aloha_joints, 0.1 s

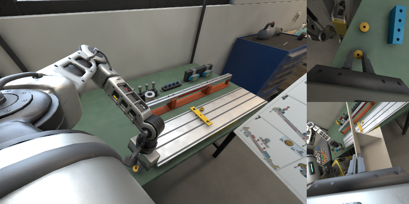R joints 116 48 -105 63 -33 93 -32, 508 -234 384, -8 70 -71, 77 -42 -49, 3. L joints 80 55 -125 134 -104 70 76, 177 212 16, -36 5 -93, 7 100 3, 25. Torso joints 450. Base. Head 43 43. Camera 101 56 508, 54 50 -68, 68 -73 0
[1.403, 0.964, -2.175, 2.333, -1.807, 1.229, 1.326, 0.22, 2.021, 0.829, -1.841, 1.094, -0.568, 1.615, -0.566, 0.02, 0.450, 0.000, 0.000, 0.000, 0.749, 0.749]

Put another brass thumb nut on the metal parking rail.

[1.444, 0.968, -2.147, 2.352, -1.753, 1.266, 1.315, 0.00, 2.021, 0.828, -1.841, 1.091, -0.564, 1.619, -0.565, 0.00, 0.450, 0.000, 0.000, 0.000, 0.748, 0.749]
